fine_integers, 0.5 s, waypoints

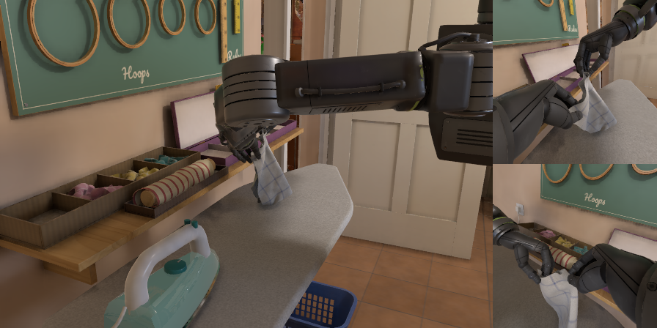R 551 -78 1104, 3 55 -84, 94 26 20, 0, tips 14 38 102, 16 50 105, 3 49 105, -10 44 102, -24 45 92. L 537 -8 1056, -19 -57 -80, -80 56 -21, 0, tips 13 -37 102, 17 -49 106, 3 -48 105, -11 -42 102, -23 -45 92. Base. Camera 37 911 1366, 48 -82 -30, -87 -50 0
55116,-7773,110370,-16023,-22319,-6854,0,1359,3786,10183,1630,4979,10540,286,4941,10474,-1044,4375,10229,-2359,4539,9186,53746,-817,105578,11331,-23647,6388,0,1341,-3721,10242,1682,-4923,10563,343,-4822,10483,-1067,-4204,10247,-2260,-4471,9171,0,0,0

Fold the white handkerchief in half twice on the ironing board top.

56822,-8853,111425,-15961,-23277,-6175,0,1480,4973,9650,1719,3792,10008,356,4507,10266,-1046,4462,10231,-2348,4630,9188,55918,-1049,108900,13734,-23919,5984,0,1489,-5258,9526,1725,-3658,10042,408,-4316,10290,-1068,-4198,10248,-2266,-4465,9171,0,0,0
